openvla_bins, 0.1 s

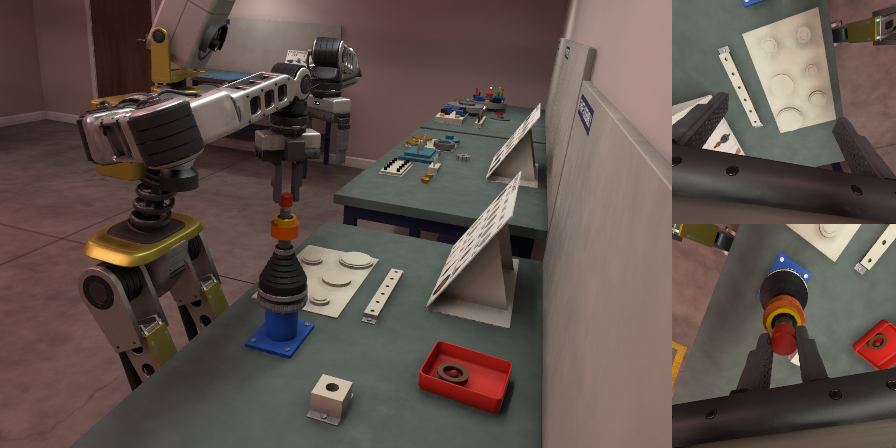R -94 -54 1031, -6 93 35, 90 -10 42, 25. L -29 -161 1212, -7 93 35, -64 -31 70, 110. Base. Camera 632, 7 -93 -35

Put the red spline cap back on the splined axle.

128 128 128 128 128 128 87 128 128 128 128 128 128 255 128 128 128
